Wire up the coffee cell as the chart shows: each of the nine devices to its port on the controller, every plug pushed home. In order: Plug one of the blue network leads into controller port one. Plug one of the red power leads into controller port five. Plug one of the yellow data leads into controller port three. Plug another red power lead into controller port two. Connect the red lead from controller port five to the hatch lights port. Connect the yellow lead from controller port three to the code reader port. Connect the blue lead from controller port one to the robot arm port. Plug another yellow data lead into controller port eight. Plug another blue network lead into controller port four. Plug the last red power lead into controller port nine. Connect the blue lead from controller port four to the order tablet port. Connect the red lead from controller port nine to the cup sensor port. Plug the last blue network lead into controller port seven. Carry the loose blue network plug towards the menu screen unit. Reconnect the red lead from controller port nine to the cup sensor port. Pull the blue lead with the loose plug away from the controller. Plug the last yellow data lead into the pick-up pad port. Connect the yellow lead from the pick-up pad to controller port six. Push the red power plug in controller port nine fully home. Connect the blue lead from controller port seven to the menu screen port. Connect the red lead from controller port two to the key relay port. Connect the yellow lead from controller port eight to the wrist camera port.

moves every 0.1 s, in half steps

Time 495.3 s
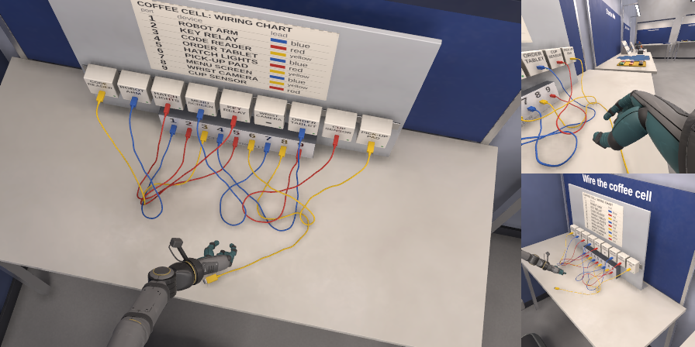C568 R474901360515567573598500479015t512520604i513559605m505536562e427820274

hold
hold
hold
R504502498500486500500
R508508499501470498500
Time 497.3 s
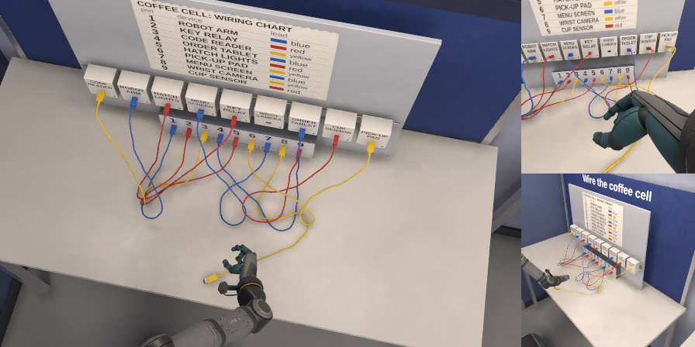C568 R479911356435565539552500586015t512520604i513559605m505536562e450828283

R509520495502432501500
R508520496500432500500
R508520496500432500500
R505520496499434502500
R504522495499434502500
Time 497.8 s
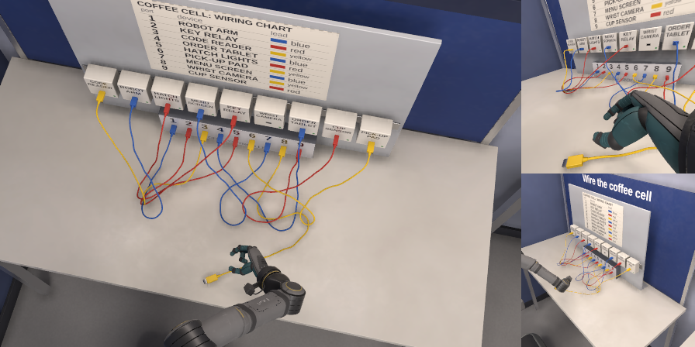C568 R480915354424565503504500600015t512520604i513559605m505536562e463841292

R499534494499440502500
R494544495500448503500
R489548494502464501500
R488542496
R491528498
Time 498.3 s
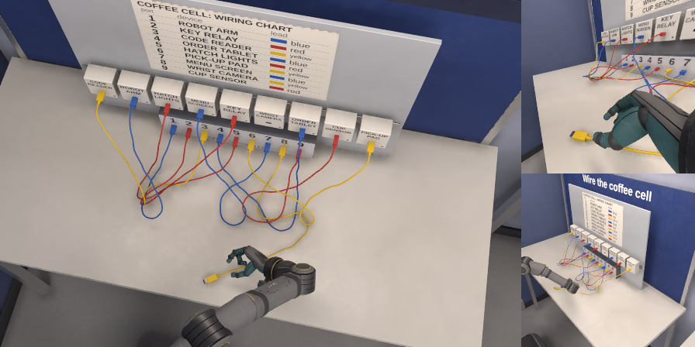C568 R479924352427564477470500595015t512520604i513559605m505536562e469854300

hold
hold
hold
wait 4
R497498500
hold
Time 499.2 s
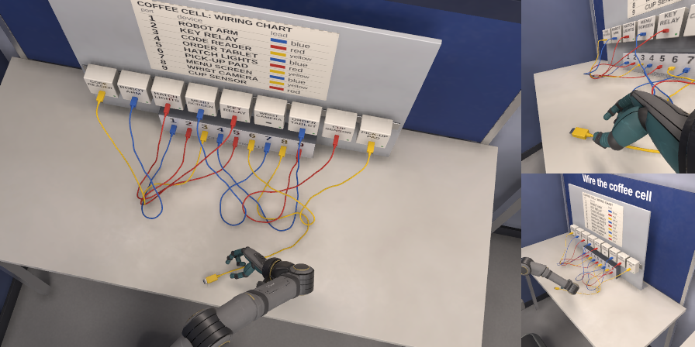C568 R478925352427564477470500595015t512520604i513559605m505536562e469855300

hold
R500500500
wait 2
R482504494500496500500
R463510489498494499500
R447520484498492499500
